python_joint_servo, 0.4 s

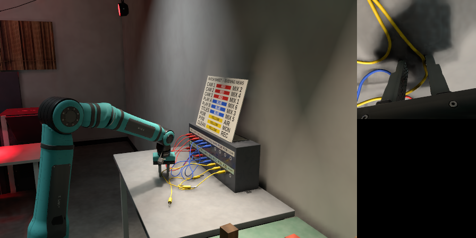R joints -42 5 109 10 57 -49, 528 458 20, 1 21 -98, -100 7 1, 28. Camera 386 -944 604, 15 97 -20, 99 -16 -1
arm.servo_j([-0.725, 0.095, 1.904, 0.178, 1.003, -0.860])
arm.gripper.move(0.028)

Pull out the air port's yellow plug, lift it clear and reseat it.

arm.servo_j([-0.717, 0.075, 1.886, 0.186, 1.028, -0.840])
arm.gripper.move(0.038)
